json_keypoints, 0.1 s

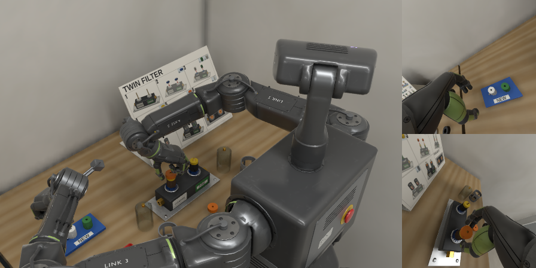R 461 -30 945, 0 0 -100, -32 -95 0, 40, tips 15 19 124, 24 74 125, 6 74 125, -10 41 65, -21 39 60. L 527 306 971, 0 0 -100, -99 -17 0, 47, tips 15 -16 124, 24 -78 125, 6 -77 125, -10 -40 66, -22 -39 60. Base. Camera -261 610 1862, 53 -57 -62, -73 -69 1
{"right": {"points": [460.9, -30.6, 1064.8, 470.3, -2.1, 944.8, 451.5, -58.6, 944.7], "thumb": [14.9, 19.5, 124.0], "index": [24.0, 74.0, 125.1], "middle": [6.1, 74.0, 125.0], "ring": [-10.2, 40.7, 65.5], "little": [-21.4, 38.7, 59.6]}, "left": {"points": [527.2, 306.1, 1090.5, 494.3, 300.2, 970.5, 560.4, 311.7, 970.5], "thumb": [14.9, -15.7, 124.3], "index": [23.6, -78.1, 125.2], "middle": [5.8, -77.3, 125.4], "ring": [-9.7, -40.3, 66.1], "little": [-21.5, -39.2, 59.7]}, "base": [0.0, 0.0, 0.000]}

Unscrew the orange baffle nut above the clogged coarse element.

{"right": {"points": [461.1, -32.0, 1063.9, 482.3, -11.0, 944.0, 440.0, -52.8, 943.9], "thumb": [14.8, 19.6, 124.0], "index": [24.0, 74.2, 125.0], "middle": [6.1, 74.1, 125.0], "ring": [-10.3, 40.5, 65.2], "little": [-21.0, 38.8, 59.6]}, "left": {"points": [527.7, 305.4, 1090.3, 494.6, 299.5, 970.3, 560.8, 311.0, 970.3], "thumb": [15.1, -15.5, 124.3], "index": [23.6, -78.2, 125.1], "middle": [5.8, -77.5, 125.4], "ring": [-9.7, -40.4, 66.7], "little": [-20.5, -39.3, 59.3]}, "base": [0.0, -0.1, 0.000]}
